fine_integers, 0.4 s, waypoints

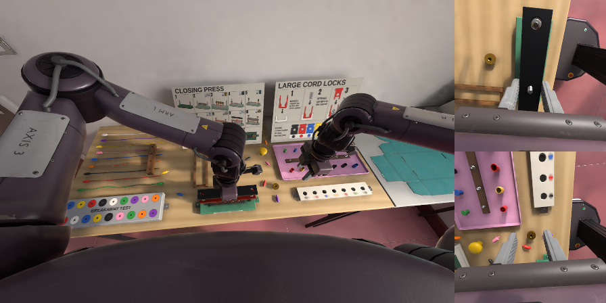R 383 -297 156, 0 0 -100, -100 -5 0, 44. L 319 -11 138, 0 0 -100, -100 -6 0, 35. Base. Head -2 56. Camera 126 -5 689, 55 -1 -83, -3 -100 0
38294,-29675,15609,-22794,21606,3,4364,31929,-1073,13792,22845,-21565,66,3547,0,0,0,-283,9809

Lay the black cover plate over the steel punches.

38308,-29644,15619,-22794,21603,5,4364,31905,-1048,12855,22843,-21568,63,0,4,-11,-4,-304,9806
